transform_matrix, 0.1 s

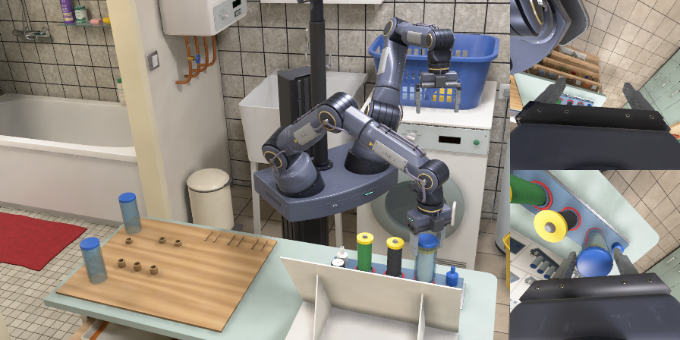R 603 -65 150, 0 0 -100, 11 99 0, 70. L 248 281 353, 16 -11 -98, 56 83 0, 110. Base. Camera 1595 -1024 1125, -80 37 -47, 46 89 -8
right matrix: -0.994 0.113 -0.001 0.603 0.113 0.994 -0.003 -0.065 0.001 -0.003 -1.000 0.150; gripper: 0.070
left matrix: -0.809 0.564 0.165 0.248 0.552 0.826 -0.114 0.281 -0.200 -0.001 -0.980 0.353; gripper: 0.110
base: 0.000 0.000 0.000

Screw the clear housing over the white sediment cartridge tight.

right matrix: -0.942 -0.336 0.000 0.603 -0.336 0.942 -0.004 -0.064 0.001 -0.004 -1.000 0.150
left matrix: -0.809 0.564 0.166 0.248 0.552 0.826 -0.113 0.281 -0.201 0.001 -0.980 0.353
